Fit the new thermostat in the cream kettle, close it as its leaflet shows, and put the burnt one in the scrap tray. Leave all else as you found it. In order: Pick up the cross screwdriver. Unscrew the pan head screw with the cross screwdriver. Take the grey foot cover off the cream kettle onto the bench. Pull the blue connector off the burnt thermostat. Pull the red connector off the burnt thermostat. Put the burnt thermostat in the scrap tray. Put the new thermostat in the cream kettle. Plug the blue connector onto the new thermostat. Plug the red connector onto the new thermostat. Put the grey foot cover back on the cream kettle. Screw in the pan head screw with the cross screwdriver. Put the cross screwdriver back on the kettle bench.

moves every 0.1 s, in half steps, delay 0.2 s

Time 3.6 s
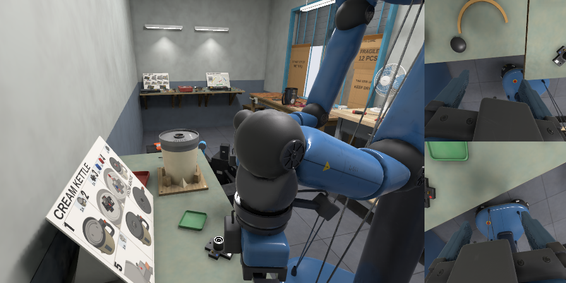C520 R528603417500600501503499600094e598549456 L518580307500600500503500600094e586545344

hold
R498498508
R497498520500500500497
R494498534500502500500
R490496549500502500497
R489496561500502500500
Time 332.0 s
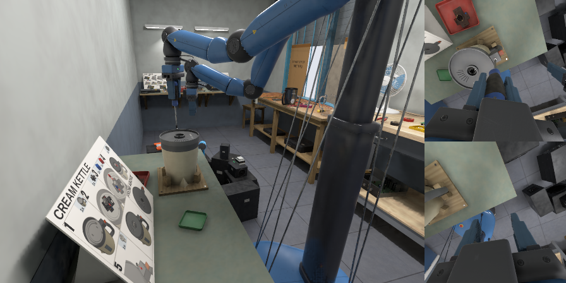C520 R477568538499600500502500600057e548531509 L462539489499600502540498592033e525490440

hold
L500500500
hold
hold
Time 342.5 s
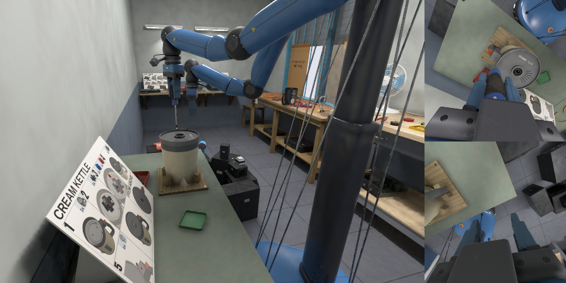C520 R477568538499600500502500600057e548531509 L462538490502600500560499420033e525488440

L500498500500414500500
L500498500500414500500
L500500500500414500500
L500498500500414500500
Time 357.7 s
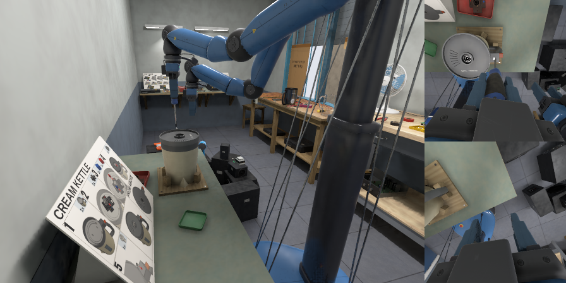C520 R477568538499600500502500600057e548531509 L462538489499600502493498600033e525489440

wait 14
L502502500
L502504500
L500504500
L500504500
L500504500
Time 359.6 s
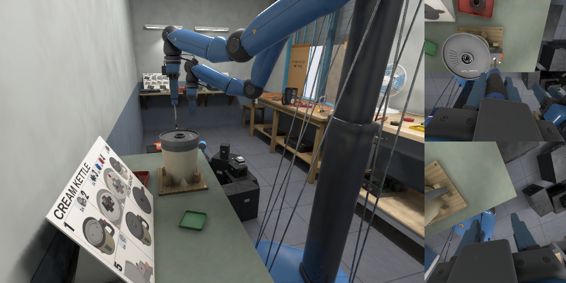C520 R477568538499600500502500600057e548531509 L463538489499600502493498600033e525490440

L500506500
hold
hold
hold
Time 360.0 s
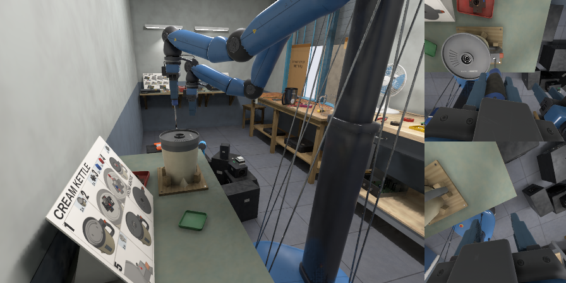C520 R477567538499600500502500600057e548531509 L462539489499600502493498600033e525489440

hold
hold
hold
L500504500
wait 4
L500498500
L500496500
L500494500
L500494500
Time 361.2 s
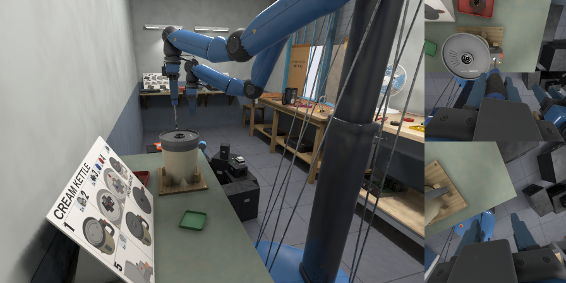C520 R477568538499600500502500600057e548531509 L462538489499600502493498600033e525489440

L500494500
hold
hold
hold
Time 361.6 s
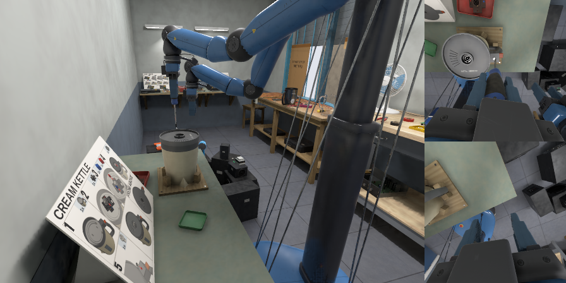C520 R477568538499600500502500600057e548531509 L462538489499600502493498600033e525489440

L500498500500482500500
L504498500500450502500
L504498498500430502500
L502500498500424500500
L500500500500440500500
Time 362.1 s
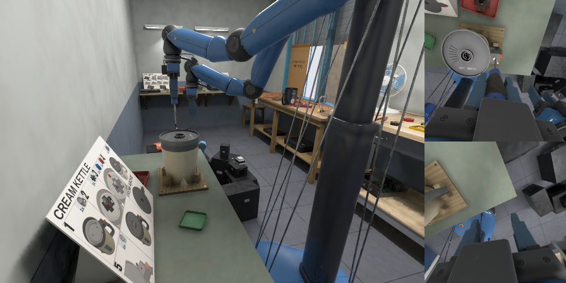C520 R477568538499600500502500600057e548531509 L462537489498600501475498597033e526490440

L498498500500472500500
hold
hold
L502500500
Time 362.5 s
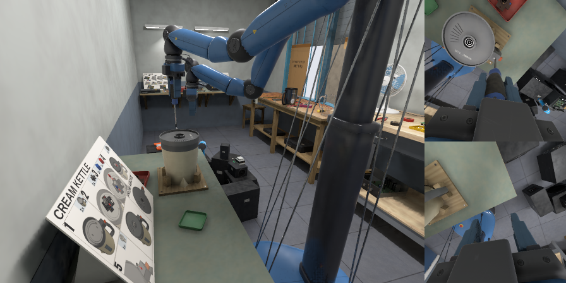C520 R477568538499600500502500600057e548531509 L463537489498600500438498579033e526490440

hold
hold
hold
hold
hold
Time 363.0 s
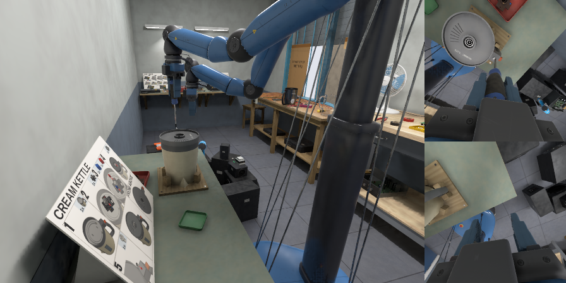C520 R477568538499600500502500600057e548531509 L463538489498600500439498579033e526490440

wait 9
L502502498
L502504498
L500506500
L500504500
L500504500
L500506500
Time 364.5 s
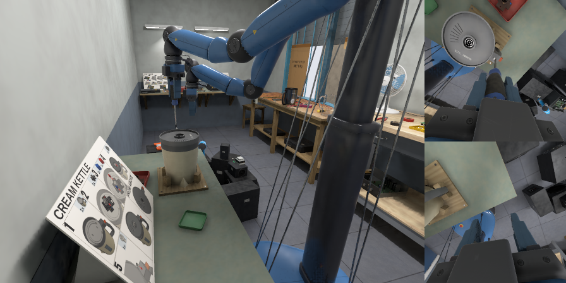C520 R477568538499600500502500600057e548531509 L463539489498600500439498579033e526490440

hold
hold
hold
hold
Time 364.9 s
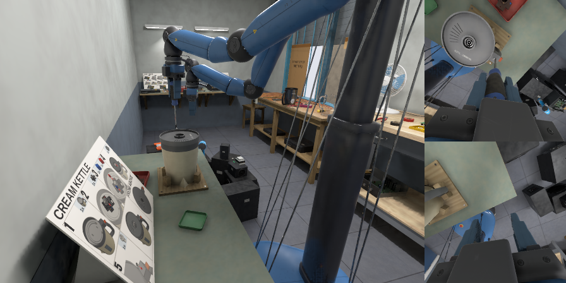C520 R477567538499600500502500600057e548531509 L463539489497600500439498579033e526490440

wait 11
L502502500
L502498500
L502496498500502500500
L500496498500506498500
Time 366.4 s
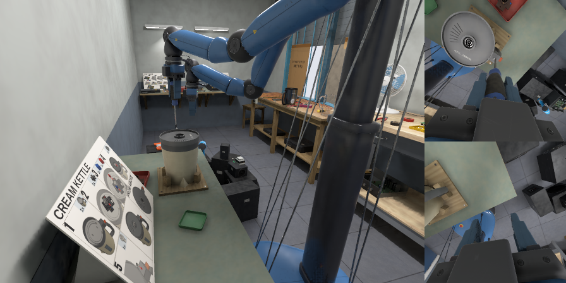C520 R477568538499600500502500600057e548531509 L463539489497600500439498579033e526490440

L500496498500508498500
L500494498500508498500
L502496498500508498500
L504498500500506500500
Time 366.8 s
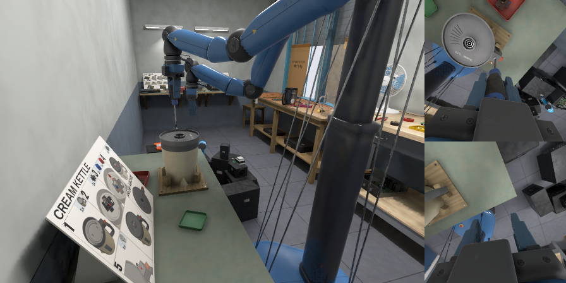C520 R477568538499600500502500600057e548531509 L463538489499600500442499582033e525490440

L502500502500504500500
L502500502500504500500
L502498500
hold
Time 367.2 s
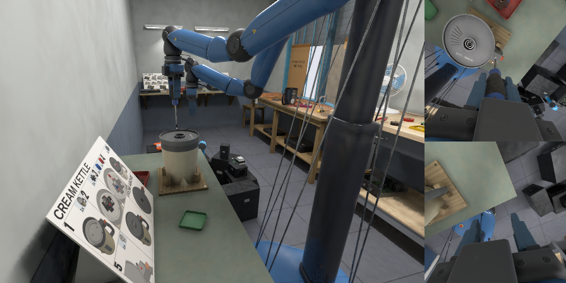C520 R477568538499600500502500600057e548531509 L463538489499600500445499584033e525490440

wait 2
L500500500
L500502500
L500502500
L502502500
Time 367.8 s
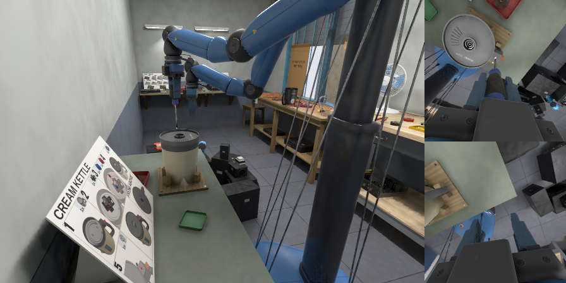C520 R477568538499600500502500600057e548531509 L463538489499600500446499584033e526490440

L502502500
L502502500
L502502498
L502502500
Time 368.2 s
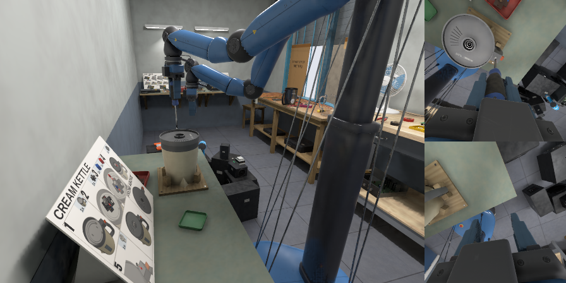C520 R477568538499600500502500600057e548531509 L463539489499600500446499584033e526490440

L500504500500500498500
hold
L500502498
hold
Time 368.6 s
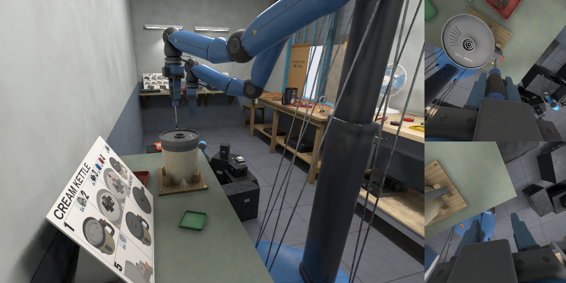C520 R477568538499600500502500600057e548531509 L463539489499600500446499584033e526490440

L500504498
hold
L500500500
hold
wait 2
